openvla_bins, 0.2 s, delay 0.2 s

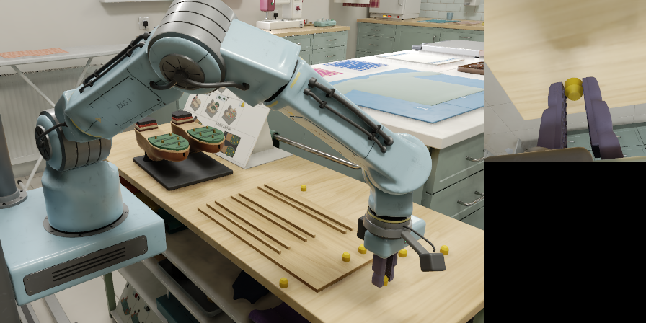R 221 185 709, 1 93 37, 80 -23 56, 14. Base. Camera 1258, -1 -93 -37

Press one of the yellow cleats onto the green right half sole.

114 106 149 128 128 128 1 128 128 128
